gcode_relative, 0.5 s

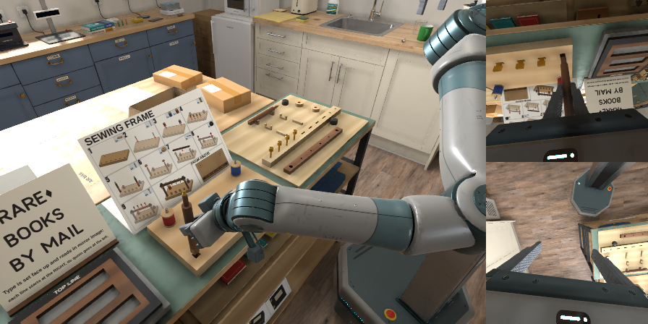R 438 -278 430, 0 0 -100, 0 100 0, 128. L 187 892 146, 66 25 -71, -35 94 1, 20. Base. Camera -259 1015 679, 67 -41 -62, -53 -85 -2

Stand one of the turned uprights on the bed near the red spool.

T2 G91 G1 X0.4 Y0.1 Z0.3 A-0.1 B-0.1 C-0.1 S0.0
